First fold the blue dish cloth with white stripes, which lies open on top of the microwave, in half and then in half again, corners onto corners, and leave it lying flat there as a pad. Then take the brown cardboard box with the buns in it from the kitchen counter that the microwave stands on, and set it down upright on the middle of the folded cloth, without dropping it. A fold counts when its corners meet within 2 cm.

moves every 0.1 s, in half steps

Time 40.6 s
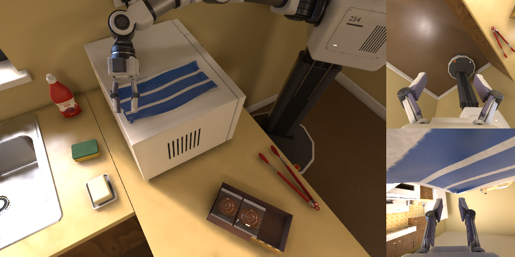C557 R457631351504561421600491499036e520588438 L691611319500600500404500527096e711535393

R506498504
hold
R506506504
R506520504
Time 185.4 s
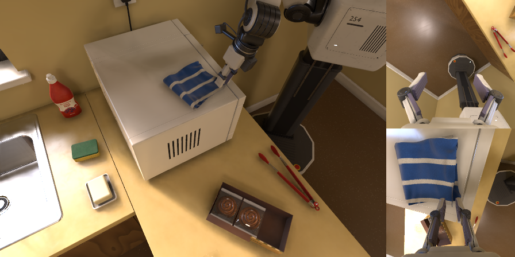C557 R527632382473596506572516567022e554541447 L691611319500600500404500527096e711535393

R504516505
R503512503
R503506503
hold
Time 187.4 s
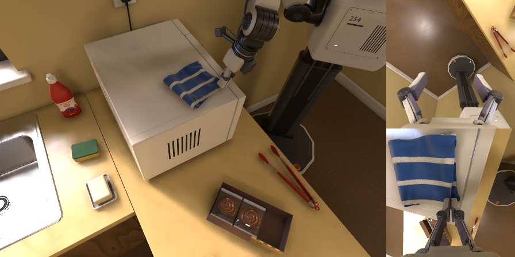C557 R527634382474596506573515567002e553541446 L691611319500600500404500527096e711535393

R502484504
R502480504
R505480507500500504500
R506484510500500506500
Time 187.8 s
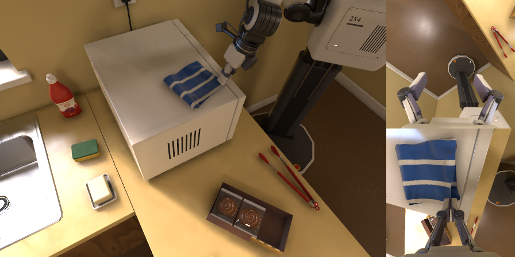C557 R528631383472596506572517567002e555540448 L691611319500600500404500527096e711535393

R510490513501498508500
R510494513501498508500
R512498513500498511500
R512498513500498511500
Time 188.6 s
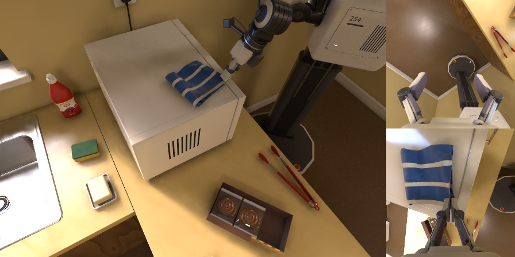C557 R530630386464593506569522568002e558537449 L691611319500600500404500527096e711535393

hold
hold
hold
R502506504493498505500
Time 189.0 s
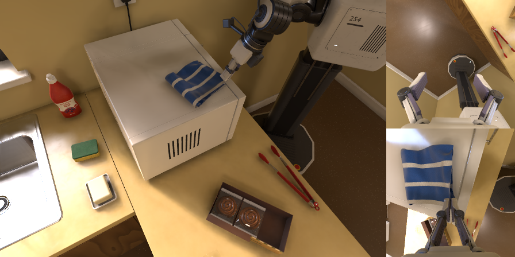C557 R530630386464593506569523568002e558537449 L691611319500600500404500527096e711535393

R502516506490498506500
R502518506487498505500
R502516506489498505512
R505510507494500502500
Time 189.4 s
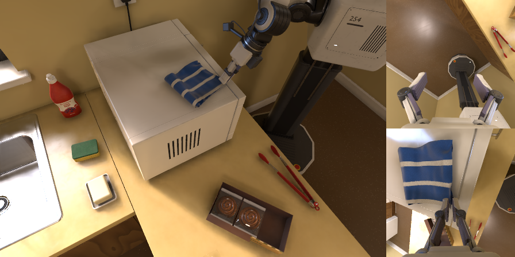C557 R530634386460592498567531567014e556538452 L691611319500600500404500527096e711535393

R507502508501500497509
R506492504504500494500
R504486500503498490500
R499480498505498485500
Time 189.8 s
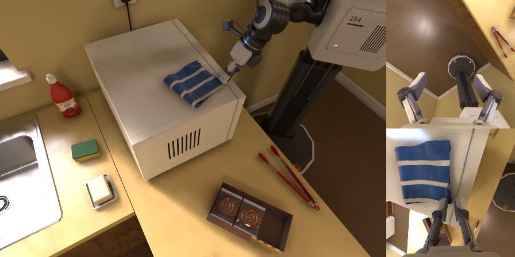C557 R530633387465594500568526568016e555538453 L691611319500600500404500527096e711535393

R494476496509498479492
R487480488511498474500
R480488478509498470490
R475500471509500470500
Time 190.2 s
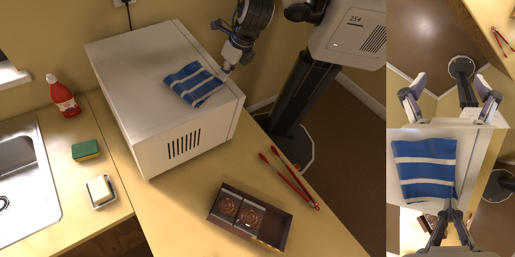C557 R527629383484599506571507570000e551542451 L691611319500600500404500527096e711535393

R476510473507500474500
R485518485505500476500
R497520499503500481500
R508516510503500486500
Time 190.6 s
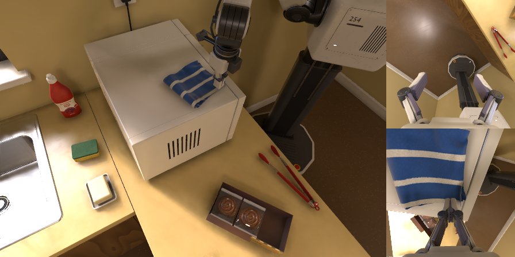C557 R524633380499599510571494570000e546548445 L691611318500600500404500527096e711535393

R516512517503500490500
R519508520500500494500
R518506518
R515506515
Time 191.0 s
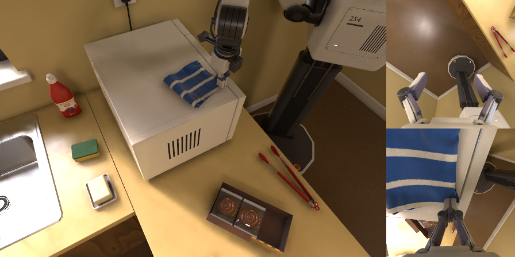C557 R527636383504599510570490570000e543549448 L691611319500600500404500527096e711535393

R512508513499500498500
hold
R506500504
hold
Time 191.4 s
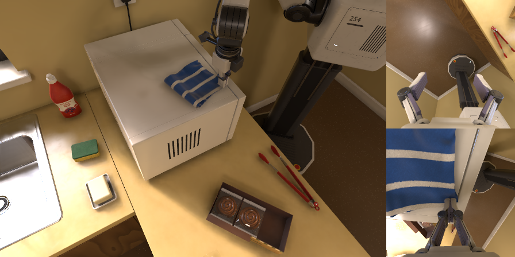C557 R528636384505599510570489570000e542549449 L691611319500600500404500527096e711535393

R503498503501500502500
R503490503504500505500
R505480502508500510500
R511466506509500522500
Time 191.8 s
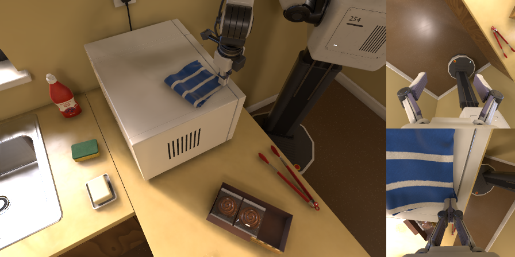C557 R528634385500599514571490570000e545547448 L690611319500600500404500527096e711535393

R517460515508498536500
R525460529507498543500
R528466538507500543500
R520480528505502528500
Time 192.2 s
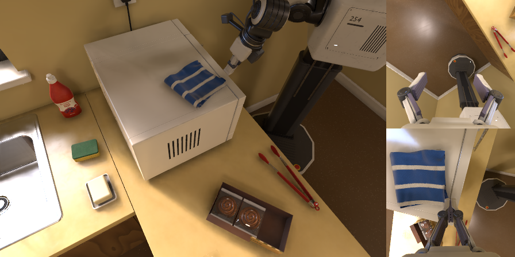C557 R533627390472594518571508570000e558538449 L691611319500600500404500527096e711535393

hold
R498500501501500502500
hold
hold
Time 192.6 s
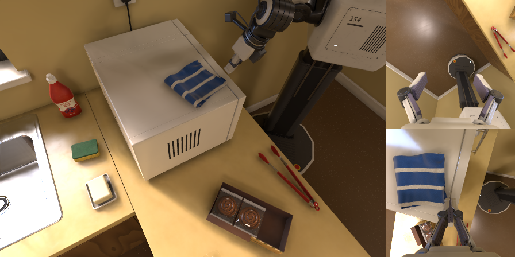C557 R532627390470593519571509570000e560537448 L690611318500600501404500527096e711535392

R486496512503500492500
R466494523508498484500
R443496530512498476500
R430498535514498471500
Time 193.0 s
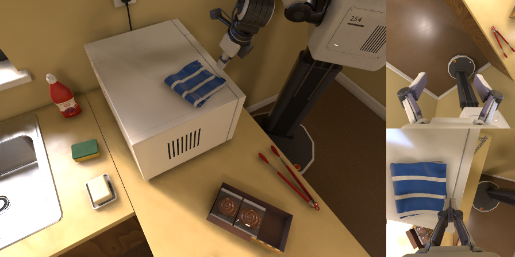C557 R524626395482595524570496571000e551542452 L691611319500600500404500527096e711535393

R426502537515498468500
R431504537511496469500
R440506538502498473500
R448508536494500474500
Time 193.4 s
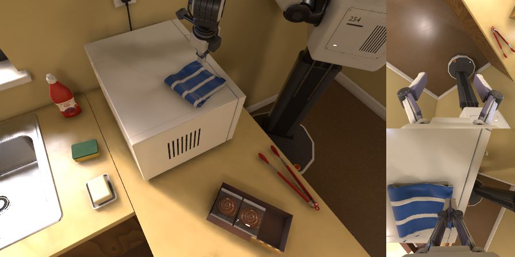C557 R509628402503596528566477572000e535553458 L690611318500600501404500527096e711535393

R459516532491500478500
R469524525491500484500
R484528513
R495528504499500498500
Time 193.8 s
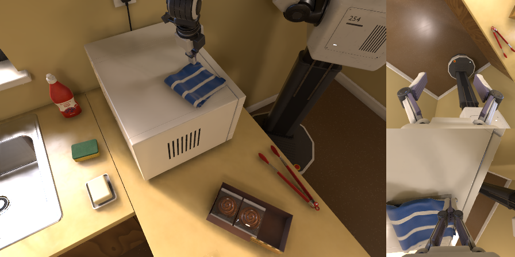C557 R503633406513597523564474573000e527563464 L690611319500600500404500527096e711535393

R504524500
R505518502
R504510505
hold
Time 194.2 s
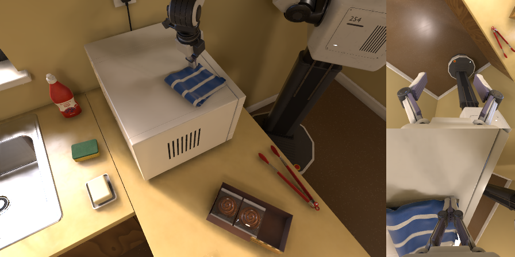C557 R504636405513596523564474573000e526564464 L691611319500600500404500527096e711535393

hold
R503498501
R503484501
R506470500501500502510
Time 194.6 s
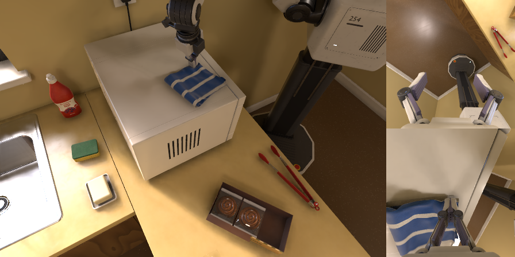C557 R503635405513596523564474573000e526564464 L691611319500600500404500527096e711535393

R514462492504500509507
R524462484507498517512
R535464475512498523500
R540466471513498527511
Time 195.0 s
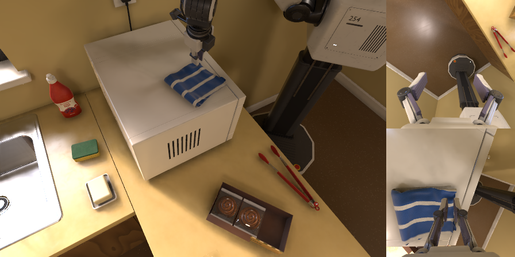C557 R508627401500596529566478572015e533556459 L691611319500600500404500527096e711535393

R534474473511498526500
R525480481508498519500
R512488493504500509500
hold
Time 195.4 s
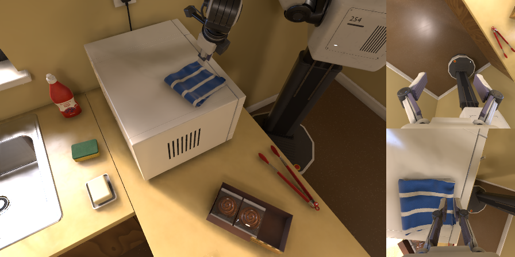C557 R512624397489593534568482572016e542549451 L691611319500600500404500527096e711535393

R500500504498500501500
hold
hold
hold
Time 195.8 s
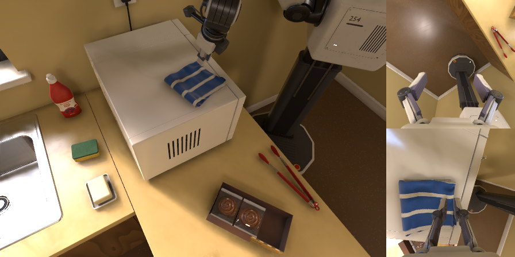C557 R512624398489594533568483572016e542549452 L691611319500600500404500527096e711535393

hold
R504496500
R505496502
hold
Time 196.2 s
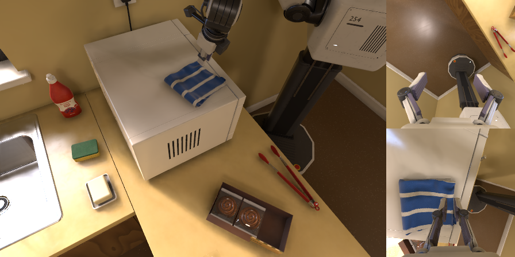C557 R512624397489594533568483572016e542549451 L691611319500600500404500527096e711535393

hold
hold
R513490479499500492503
R524482453497498482506
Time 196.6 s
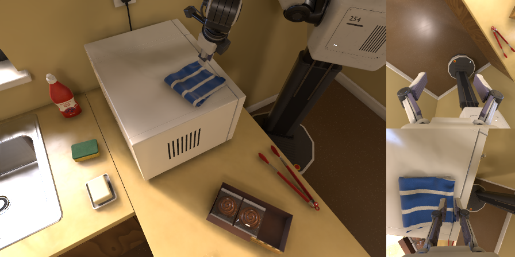C557 R514623395492594533567481572022e543548450 L691611319500600500404500527096e711535393

R537484420491496473500
R546492397486496467503
R551496382481496464500
R554498372477494466504
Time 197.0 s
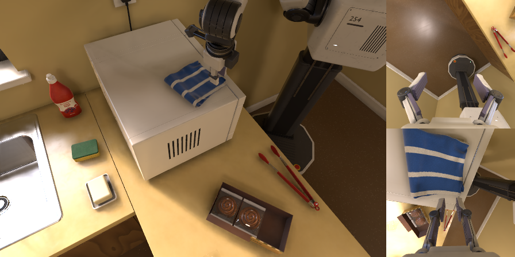C557 R523621373513596524559473576028e549551432 L691611318500600500404500527096e711535393

R556498373473494470500
R559502374470494473500
R552526390471494477500
R545560408475494482503
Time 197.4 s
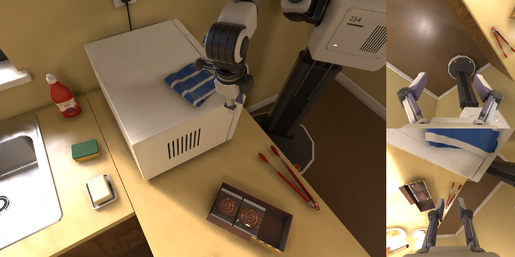C557 R533625348529595508551477583031e554559415 L691611319500600500404500527096e711535393

R531596438482498488500
R521620461488500492500
R516632476489500494500
R516632476490498496500
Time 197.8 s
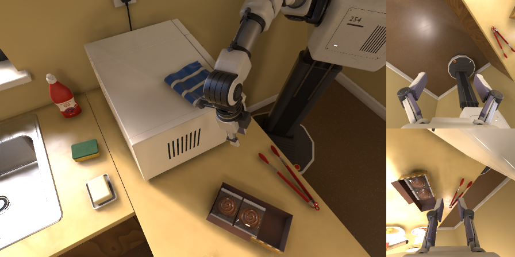C557 R538650340535594502548481585032e553570406 L691611319500600500404500527096e711535393

R521628468487498495500
R532620450484498493503
R544604432479498491500
R556590419474496489500
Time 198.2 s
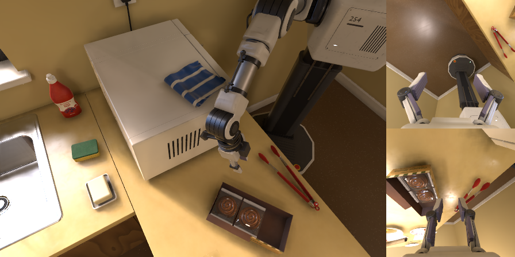C557 R545674328540591493546487588035e555586397 L691611319500600500404500527096e711535393

R560582419471496488500
R556572430472498490500
R544554450477500492500
R532534467484500493500
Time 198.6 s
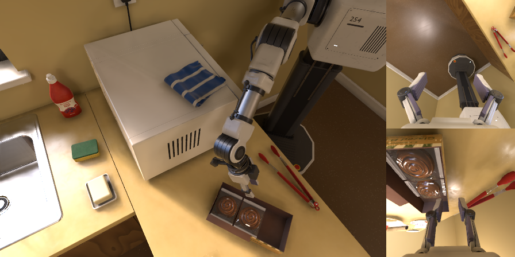C557 R555687314547586480543498590035e559601389 L691611319500600500404500527096e711535393

R517518484
hold
hold
R502498504498500501500
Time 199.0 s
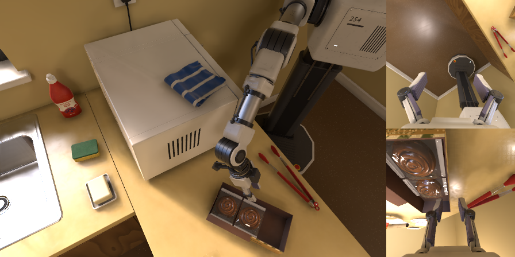C557 R556689313548585478543499590035e560604388 L691611319500600500404500527096e711535393

hold
hold
hold
hold
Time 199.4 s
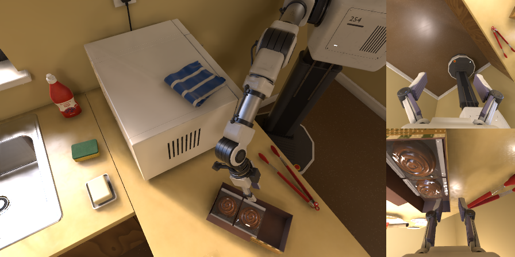C557 R556689313547585478543500590035e560604388 L691611319500600500404500527096e711535393

hold
R500498506
hold
hold
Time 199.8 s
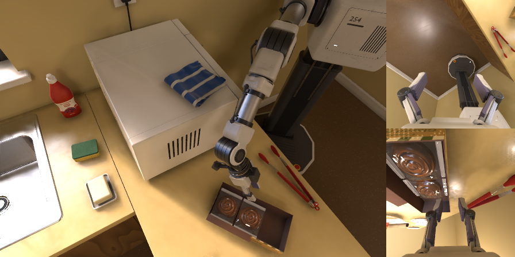C557 R556689313547585478543500590035e560604388 L691611319500600500404500527096e711535393

hold
R501510502
R501526502
R503534503
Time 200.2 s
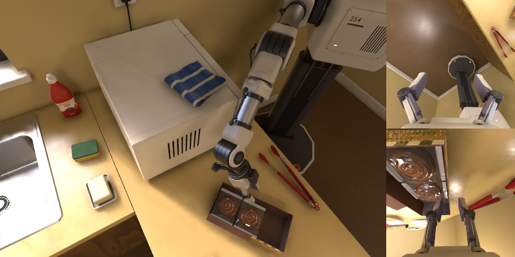C557 R555692313548585478543500590035e560607388 L691611319500600500404500527096e711535393

R503530501
R502528504
R502524504
R502514504
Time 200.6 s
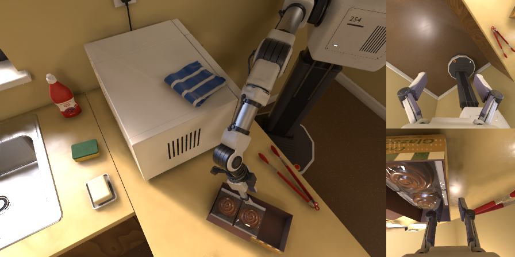C557 R555699313548585478543500590035e560612387 L691611319500600500404500527096e711535393

R503504503
hold
R504498505500500500465
hold
